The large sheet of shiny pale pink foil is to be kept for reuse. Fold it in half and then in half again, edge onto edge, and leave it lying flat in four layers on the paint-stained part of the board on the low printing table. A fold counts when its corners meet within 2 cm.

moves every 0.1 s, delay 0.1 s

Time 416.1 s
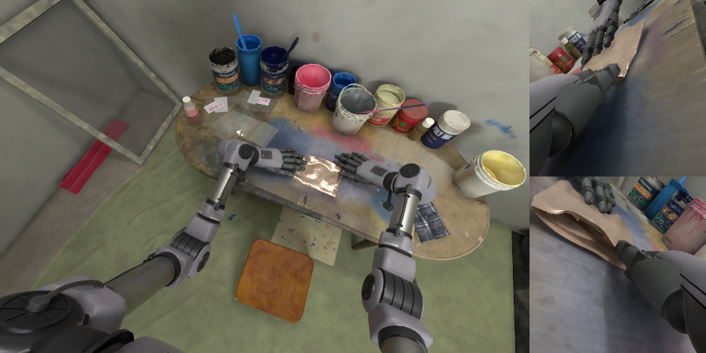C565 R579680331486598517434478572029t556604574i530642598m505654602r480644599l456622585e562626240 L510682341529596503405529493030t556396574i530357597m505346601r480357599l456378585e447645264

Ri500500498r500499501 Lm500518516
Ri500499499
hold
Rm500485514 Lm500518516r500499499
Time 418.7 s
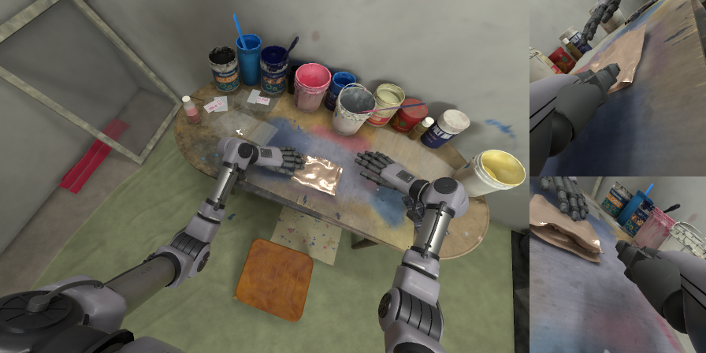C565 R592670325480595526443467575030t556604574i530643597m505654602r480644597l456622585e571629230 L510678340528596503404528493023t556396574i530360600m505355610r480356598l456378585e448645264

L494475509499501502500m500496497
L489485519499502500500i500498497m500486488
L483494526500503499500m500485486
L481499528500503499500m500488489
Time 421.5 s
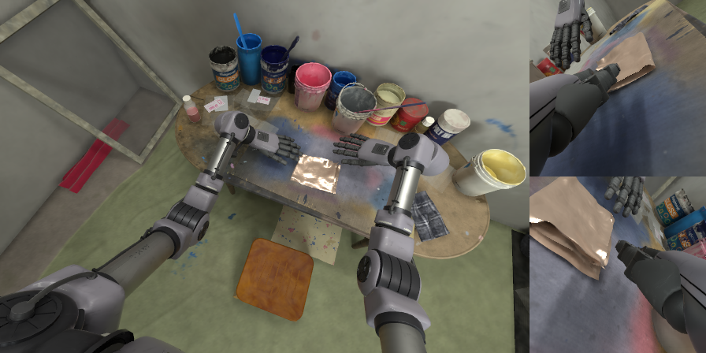C565 R581663341513596525415498552030t556604574i530643597m505654602r480644597l456622585e558618250 L505675351524597497404524513029t556396574i530357597m505347602r480356598l456378585e447635281

R491501505 L501525499
R494502501 L501522499
R498502500500500500500 L499515499
R500501499 Li500503505m500506507
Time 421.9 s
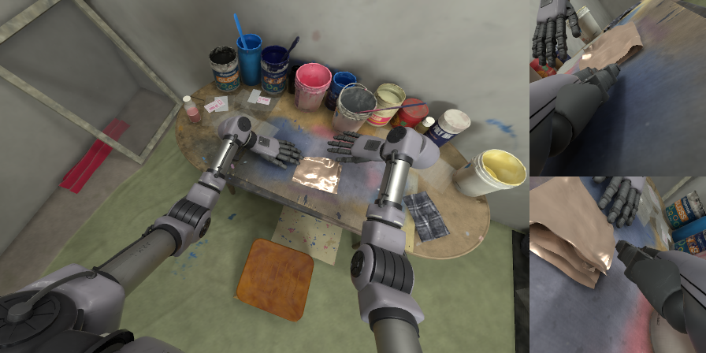C565 R578663344517595525413502549030t556604574i530643597m505654602r480644597l456622585e555616252 L506683351527596496405527515034t556396574i531353592m505341595r480353594l456378585e449634283

Li499505507m500508510
Li499506508m500509511
Li499505507m500510512r500503504
Lm500511513r500504505
R501500499 Li499506507m500512514r501504505
Li499506507m500513515r501505506
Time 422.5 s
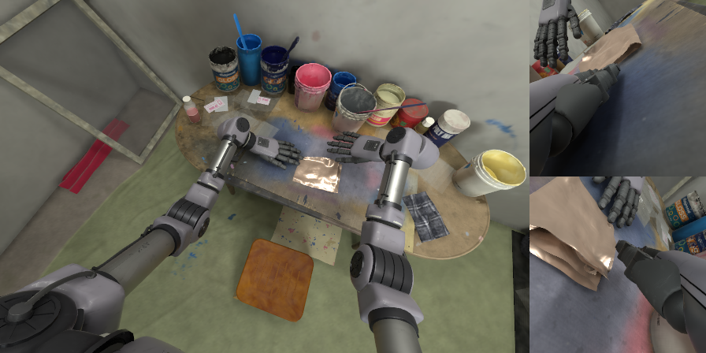C565 R578663344517595525413502549030t556604574i530643597m505654602r480644597l456622585e554616252 L507683351528596497405529515034t556396574i531353593m505342596r480353595l456378585e448634283

R501499499 Li499506507m500514515
L498509497i499508509m500515516r501505505
R500500499 Li499509509m500515516r501504505
Lm500516516
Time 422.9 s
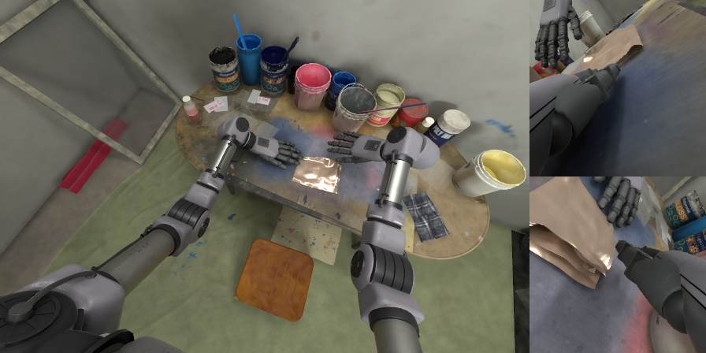C565 R578662344517595525413502549030t556604574i530643597m505654602r480644597l456622585e555616252 L507682351529596497406529515032t556396574i531355594m505343598r480355597l456378585e448634283

R496502496499501502500 Li499509509m500516516
R490503491498502506500 Lm500516516
R485505486497504509500 Li499509508m500517516r501504504
R484506485496505510500 Li499509509m500517517
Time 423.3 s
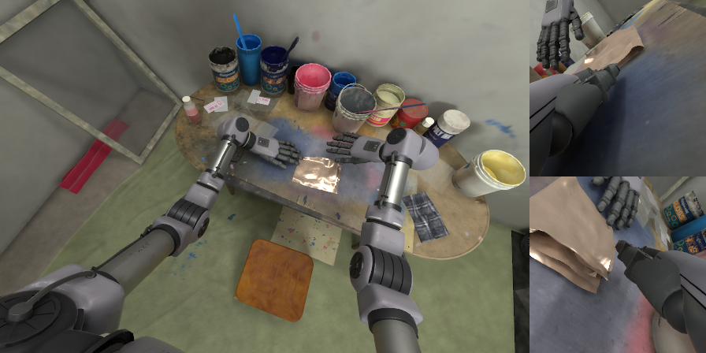C565 R576663342513596524414499551030t556604574i530643597m505654602r480644597l456622585e554617251 L507682351530595497406530516030t556396574i530357596m505345599r480356598l456378585e447634283

R484507485496505511500 Li499509509
R484506486496504511500 Lm500517517r500502502
R484506486497504511500 Li499509509m500518516
R484506485497504511500 Lm500518517r500502501
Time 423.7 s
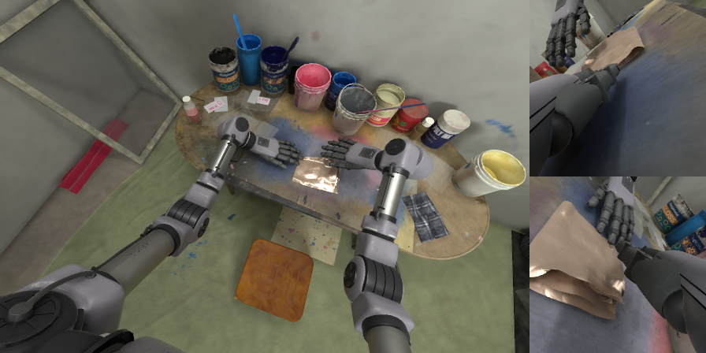C565 R569665337500598519418490557030t556604574i530643597m505654602r480644597l456622585e552623246 L507682351530595497406530516030t556396574i530358597m505345600r480357599l456378585e447634283

R484507485497505510500 Li499508508r500501501
R485507486497504510500 Lm500518517
R485510486498503508500 Lm500519517
R487512486500501505500 Li499507508r500501501
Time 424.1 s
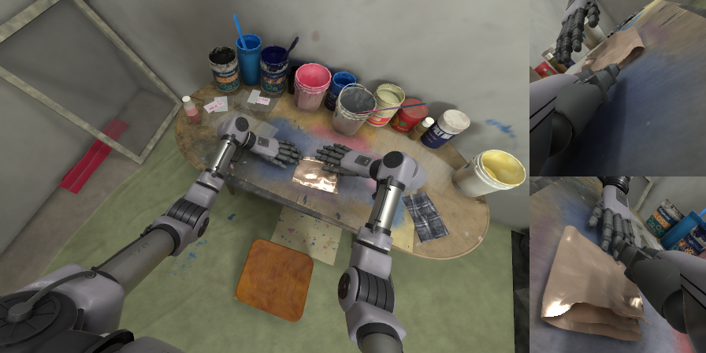C565 R562668331487598515425480562030t556604574i530643597m505654602r480644597l456622585e550629241 L507682351530595496406531516030t556396574i530358598m505345600r480356599l456378585e447634283

R488516487501500504500
R491518489502500503500 Li499506507m500520517
R494520492 Li499506506r500500501
R497522495 Li499507507r500500501
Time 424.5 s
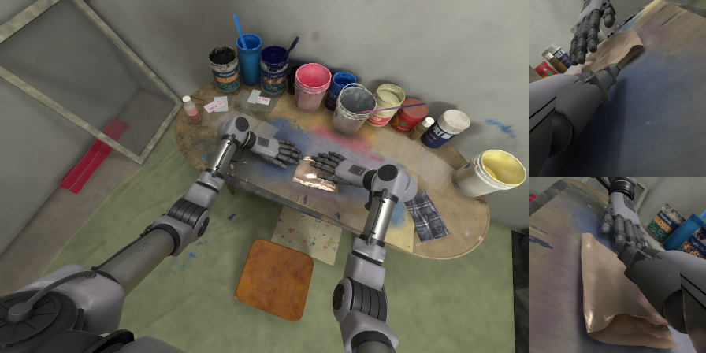C565 R557674327481597516427475563030t556604574i530643597m505654602r480644597l456622585e548634235 L507682351530595496406530516030t556396574i530358598m505345601r480356599l456378585e447634283

R501521497 Lr500500499
R506518497 Li499506506m500521518
R512513496500501500500 Li499505505r500501500
R518509495m500497504 Lm500521518r500499498
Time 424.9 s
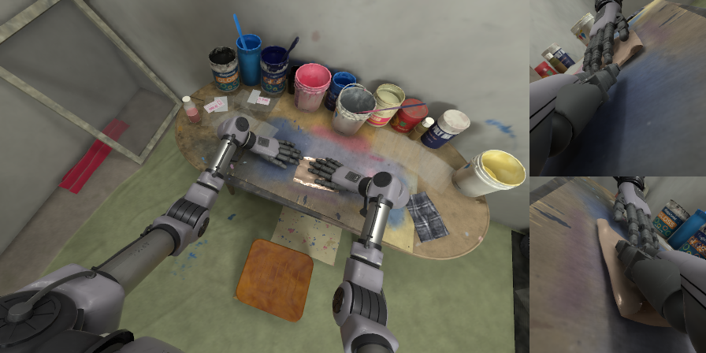C565 R557682326480596517427473563032t556604574i530645595m505656599r480645596l456622585e549635234 L507682351530595496406530516029t556396574i530358599m505346601r480357599l456378585e447634283

R523507493i500497504m500495506r500498504 Lm500521519
R525506492498502499500i499495505m500494507r500497505 Li499504504
R525505492i499494506m500492509r501495506 Lm500522519r500499497
R525505492i499494507m500491510r500496505 Lr500499497
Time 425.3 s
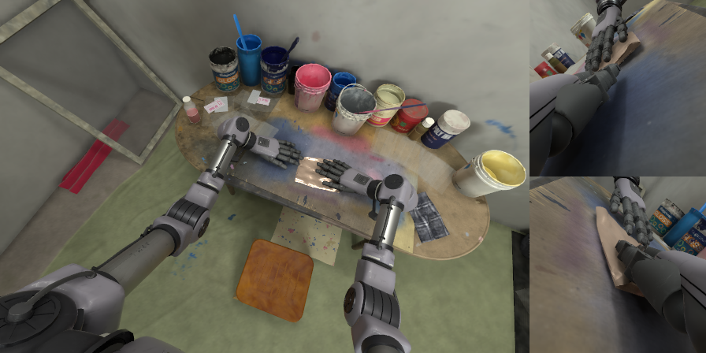C565 R565683325479596519427472563033t556604574i531647593m505658596r480648594l456622585e555634233 L507682351530595497406530516029t556396574i530358598m505345600r480357599l456378585e448634283

R525505491497503498500i499494507m500491510 Li499504504m500523520r500499497
R525506490i499494508m500491510r501495506 Lr500499496
R525506490497503498500i499493508m500490511r501494506 Li499503503r500498495
R526505490497503498500r501494506 Lm500524520r500498495
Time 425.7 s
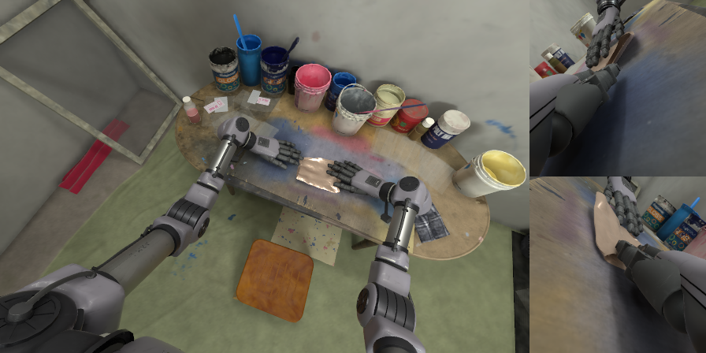C565 R574682323479596520428471564032t556604574i531645594m505656598r480647595l456622585e562632233 L507682351530595497406530516030t556396574i530358598m505345600r480355598l456378585e448634283

R526503490497504498500m500489511r501494506 Lm500524521r500499499
R524500490497504498500i499493507m500489512 Lm500525521r500502504
R520495491496504498500r501496504 Lr500502504
R516489493497504498500m500490510 Lm500526522r500501502
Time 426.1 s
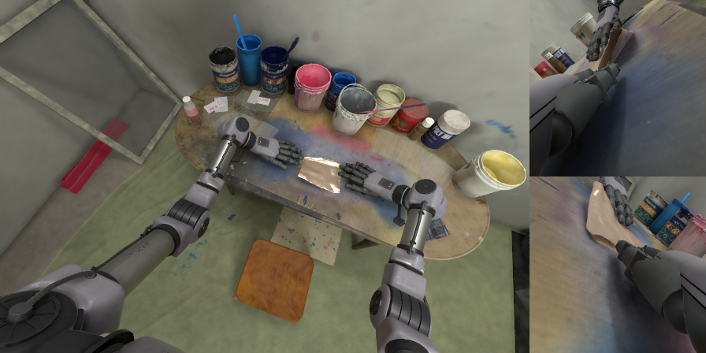C565 R584681321480596521431471566029t556604574i530642598m505653602r480642600l456622585e567630232 L507682351530595497406530516030t556396574i530358597m505345600r480354596l456378585e448634283

R511485499498504499500m500494506r500501499
R506484506498503499500i500503497m500495504r500504496
R503485513498503499500i501505496m500507493 Lm500526522
R501486517i501505495m500509491r500503497 Lm500527522
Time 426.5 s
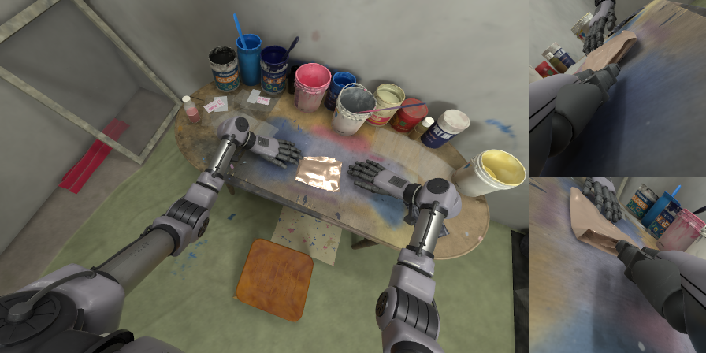C565 R589676321482597519434474570022t556604574i530638602m505644611r480642600l456622585e570629232 L507682351530595497406530515030t556396574i530358598m505345600r480355598l456378585e447634283

R499489517499502499500
R499489518m500504496 Li500502503
R499492513i500499500 Lm500528522
R500495506500501500500i500499500
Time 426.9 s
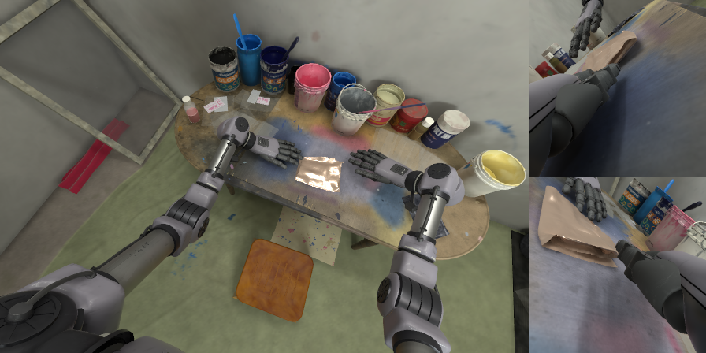C565 R589670329484597518435476572028t556604574i530641600m505653602r480644598l456622585e570623239 L507682351530595497406530515030t556396574i530358598m505345601r480355598l456378585e447634283

Ri500503496 Li500502502m500528523
Li499503503
Li500502502
Li500501501m500528523
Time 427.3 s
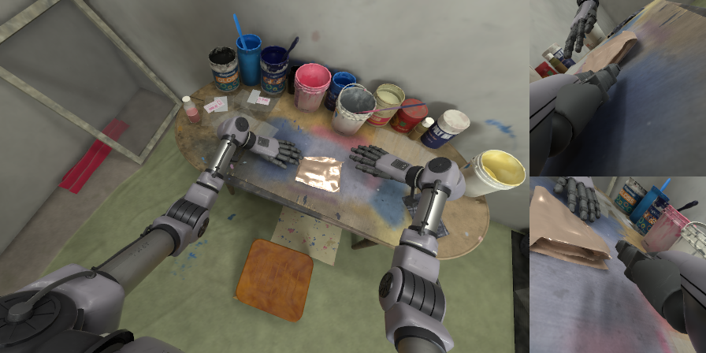C565 R590669331484597518436476573028t556604574i530640601m505653602r480645598l456622585e570621241 L507682351530595497406531515029t556396574i530358598m505346601r480355598l456378585e447634283

R499501498 Lm500529523
R498502498
hold
R499501498 Li500501501
Lm500530523
hold
L496509497
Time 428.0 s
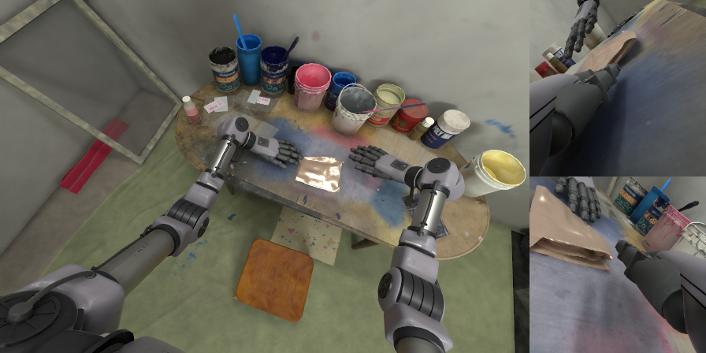C565 R589669331484597518436475573028t556604574i530640601m505653602r480645598l456622585e569622240 L507682351530595497406531515030t556396574i530357598m505346601r480355598l456378585e447634283

L496497497
L496484497i500500499
L495474497i500499499
L494471499500498505500m500517511
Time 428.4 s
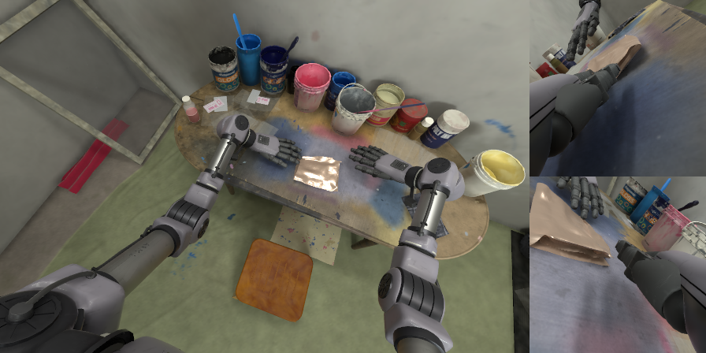C565 R589669331484597518436476573028t556604574i530640601m505653602r480645598l456622585e569622240 L507677351528596497405529515023t556396574i530358599m505358613r480355598l456378585e447634283

L486477503500494502500i500499499m500502502
L476487507499489500500m500480487
L469496508499486499500m500479484
L471500507500487498500m500481484
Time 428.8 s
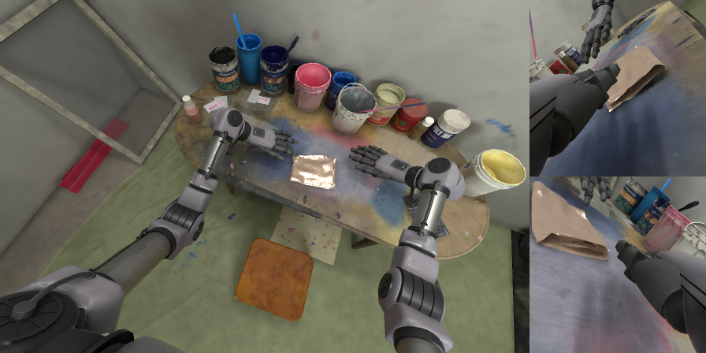C565 R589669331484597518436476573028t556604574i530640601m505653602r480645598l456622585e569622240 L501668352526597498404526507019t556396574i530357597m505367620r480355598l456378585e442636281

L482502504500492499500m500490490
L494501502m500494494
Lm500497497
hold
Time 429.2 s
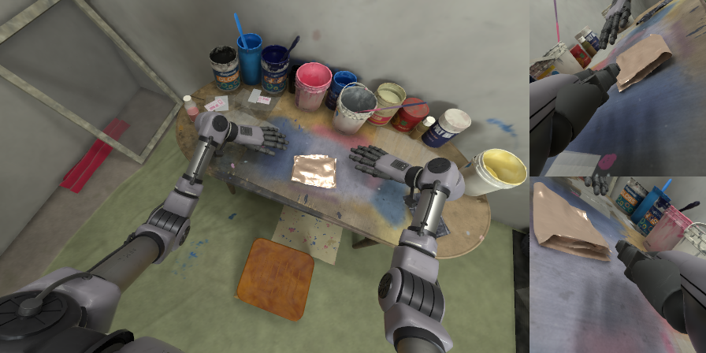C565 R589669331484597518436475573028t556604574i530640601m505653602r480645598l456622585e570622241 L493668354527596501404527494029t556396574i530357597m505348604r480355598l456378585e434638279

R498500502501500499500i500499500
R490500510504498496500i500503496
R482500520507495492500
R476499530510494490500
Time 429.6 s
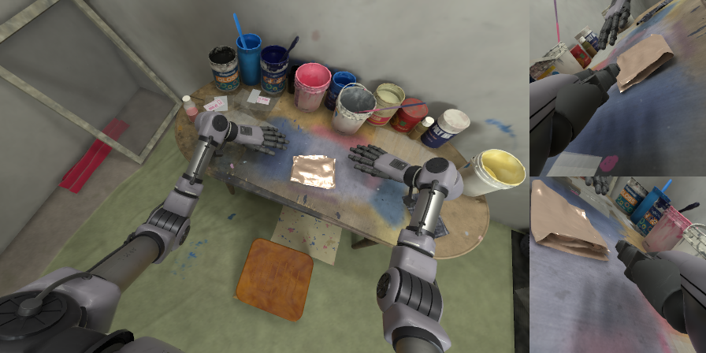C565 R588669332486597520435475572027t556604574i530638603m505653602r480645598l456622585e568622241 L493668354527596501404527495029t556396574i530357597m505346602r480355598l456378585e434638279

R473499534511494488500 L500500501
R472500535512493487500
R473499532512493488500i500499500
R477499528510494489500i500503496
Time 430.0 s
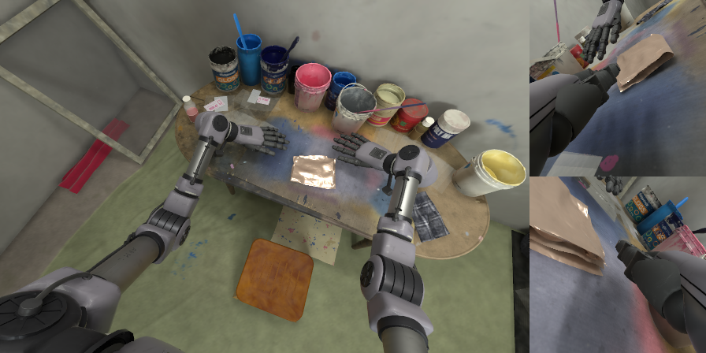C565 R578669346499594534424477561028t556604574i530640601m505653602r480645598l456622585e560619248 L493668354527596501404527495029t556396574i530357597m505346602r480355598l456378585e434638279

R483500521508496492500
R490499512504498495500
R497500504501499498500
hold
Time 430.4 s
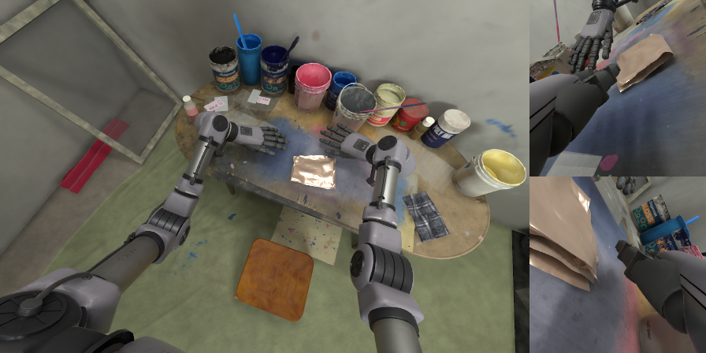C565 R571668356508589545418480554028t556604574i530640601m505653602r480645598l456622585e554615252 L493668354527596501404527495029t556396574i530357597m505346602r480355598l456378585e434638279

Ri500499500
Ri500503496
hold
R500500501
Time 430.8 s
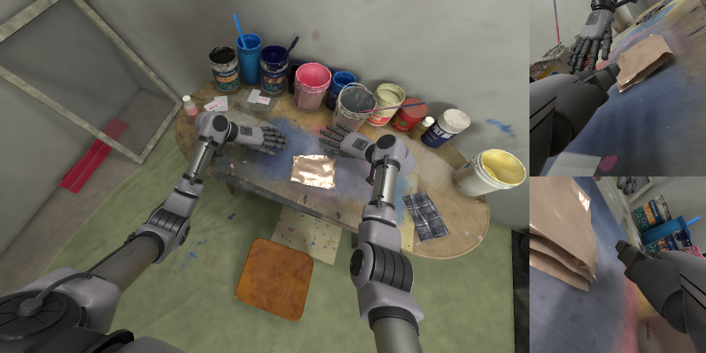C565 R570668356508589545418480553027t556604574i530639603m505653602r480645598l456622585e554615253 L493668354527596501404527495029t556396574i530357597m505346602r480355598l456378585e434638279

hold
R501499501
Ri500499500
Ri500503496
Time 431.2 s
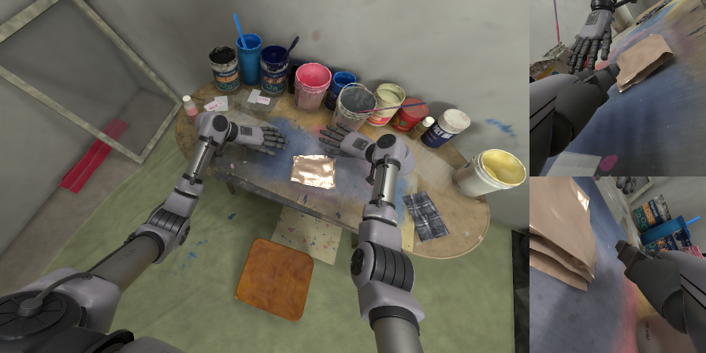C565 R571668356508589545418480553028t556604574i530641600m505653602r480645598l456622585e554614253 L493668354527596501404527495029t556396574i530357597m505346602r480355598l456378585e434638279

hold
R502500494498500502500 L503500498
R509498481493499504500 L508499494
R516496467488499506500i500499500 L514499490500499500500
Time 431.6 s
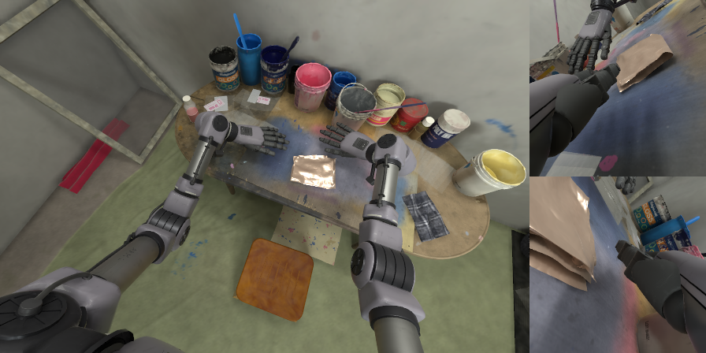C565 R571668356507590544418480554028t556604574i530641601m505653602r480645598l456622585e555615253 L494668354527596501404527495029t556396574i530357597m505346602r480355598l456378585e435638278

R521495458485498507500i500503497 L519499487
R521496456483498508500 L521499486500500501500
R520495458482498509500 L520500486
R516498463484498507500i500500499 L523500485500500501500
